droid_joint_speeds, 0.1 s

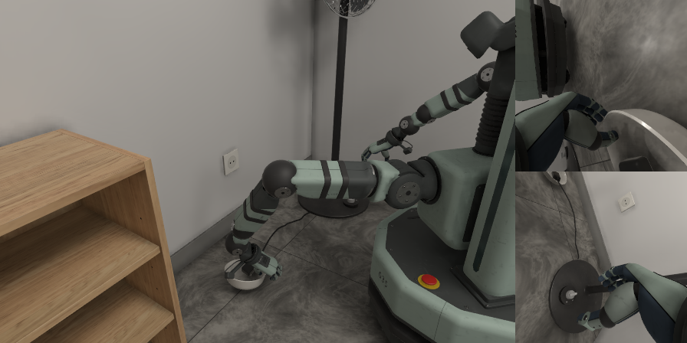R joints 134 -3 28 97 -3 -7 -53, 531 38 257, 19 -7 -98, 40 92 1, 62, tips 13 2 104, 18 76 105, 4 77 105, -11 77 103. L joints -2 104 115 85 8 -53 152, 230 532 52, 51 -4 -86, 39 90 19, 28, tips 13 -19 105, 18 -60 105, 3 -60 105, -10 -62 102. Torso joints 6. Camera -651 657 878, 89 -11 -45, -15 -99 -4

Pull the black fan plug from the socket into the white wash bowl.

[0.00, 0.00, 0.00, 0.00, 0.00, 0.00, 0.00, 0.23, 0.000, 0.000, 0.000, 0.000, 0.000, 0.000, 0.000, 0.000, 0.000, 0.000, 0.000, 0.000, -0.02, -0.07, 0.05, -0.08, 0.07, -0.01, -0.05, 0.62, 0.000, 0.000, 0.000, 0.000, 0.000, 0.000, 0.000, 0.000, 0.000, 0.000, 0.000, 0.000, 0.000]
